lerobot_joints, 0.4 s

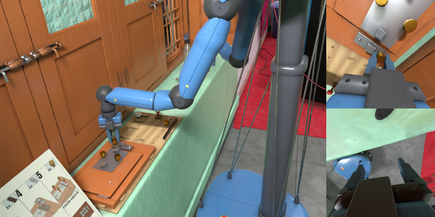R joints 42 9 103 0 -112 -41, 379 -481 133, 0 0 -100, 0 -100 0, 94. L joints 14 18 79 0 -98 107, 534 330 73, 0 0 -100, 85 52 -1, 23. Torso joints 662. Base. Camera -230 1166 791, 45 -76 -47, -88 -47 -9
{"right_j1.pos": 41.6, "right_j2.pos": 8.7, "right_j3.pos": 103.1, "right_j4.pos": 0.1, "right_j5.pos": -111.8, "right_j6.pos": -41.5, "right_grip.pos": 100, "left_j1.pos": 14.3, "left_j2.pos": 18.4, "left_j3.pos": 78.9, "left_j4.pos": 0.2, "left_j5.pos": -97.5, "left_j6.pos": 107.4, "left_grip.pos": 25, "t1.pos": 661.8, "forward.pos": 0.0, "left.pos": 0.0, "turn_left.pos": 0.0}

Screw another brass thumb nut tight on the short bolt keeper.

{"right_j1.pos": 41.6, "right_j2.pos": 8.7, "right_j3.pos": 103.1, "right_j4.pos": 0.1, "right_j5.pos": -111.7, "right_j6.pos": -41.5, "right_grip.pos": 100, "left_j1.pos": 14.1, "left_j2.pos": 18.2, "left_j3.pos": 79.2, "left_j4.pos": -0.1, "left_j5.pos": -97.4, "left_j6.pos": 89.5, "left_grip.pos": 0, "t1.pos": 661.9, "forward.pos": -0.1, "left.pos": 0.0, "turn_left.pos": 0.0}
